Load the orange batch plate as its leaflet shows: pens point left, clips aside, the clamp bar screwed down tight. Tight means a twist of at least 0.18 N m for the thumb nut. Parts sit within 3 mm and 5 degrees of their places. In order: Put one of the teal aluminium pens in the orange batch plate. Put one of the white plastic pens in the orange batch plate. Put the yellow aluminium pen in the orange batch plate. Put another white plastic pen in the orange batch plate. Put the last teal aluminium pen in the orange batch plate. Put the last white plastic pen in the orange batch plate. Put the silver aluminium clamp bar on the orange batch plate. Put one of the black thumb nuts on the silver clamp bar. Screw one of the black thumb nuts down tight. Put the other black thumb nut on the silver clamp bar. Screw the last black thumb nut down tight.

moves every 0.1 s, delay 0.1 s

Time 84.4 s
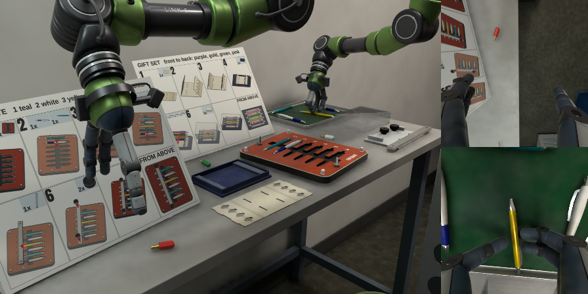C521 R587613634500600500559500581018t500482629i512517631m488517631e646532582 L462570390500600500557500418126t500575645i512426647m488426647e525510450

R501507500
hold
R501502500
hold
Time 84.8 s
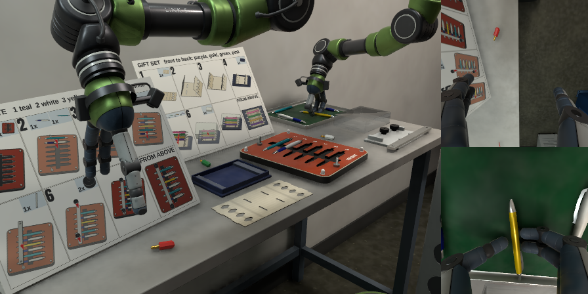C521 R587616634500600500559500581018t500482629i512517631m488517631e646532582 L462570390500600500557500418126t500575645i512426647m488426647e525510450

hold
Rt500499502
Rt500503502i500496500m500495500
Rt500504501i500495500
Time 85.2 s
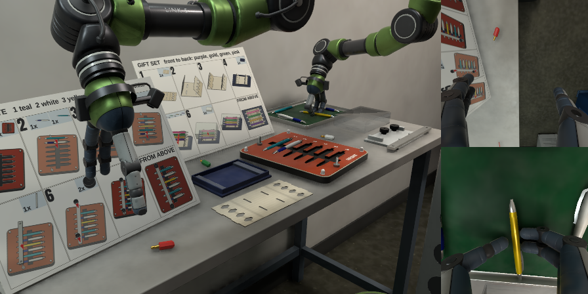C521 R587616634500600500559500581017t500482628i512517631m488517631e646532582 L462570390500600500557500418126t500575645i512426647m488426647e525510450

R502502501500500500500t500504501i500495500m500495500
Rt500504501i500495500m500494500
Rt500504501i500495500m500494500
R502502500t500499500i500499499m500499499
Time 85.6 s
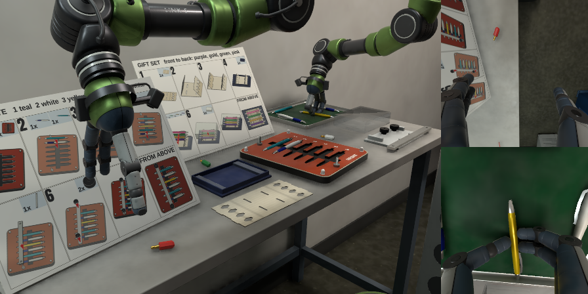C521 R587616634500600500559500581008t500487629i512512631m488512631e645532582 L462570389500600500557500418126t500575645i512426647m488426647e525510450

Rt500502498i500499498m500498497
Ri500498498
Rt500503499
Rm500498499
